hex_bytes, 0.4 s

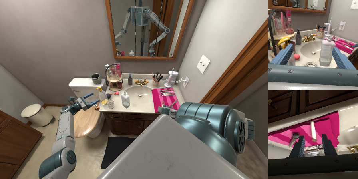R 282 776 506, 20 77 61, -95 0 31, 40. L -325 592 504, 72 5 70, 70 0 -72, 94. Camera 846, 0 70 71, 100 0 0

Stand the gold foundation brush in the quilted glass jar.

80A7F492F800800800A99800800800800800800254
